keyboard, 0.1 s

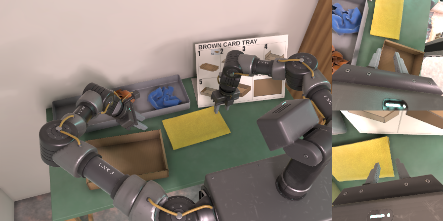R 223 1134 878, -6 100 2, 93 5 37, 43. L -115 1045 743, 55 82 15, 26 0 -96, 36. Base. Camera 1203, -2 79 61, 100 2 0

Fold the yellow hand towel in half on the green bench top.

R> d1 f1 e1
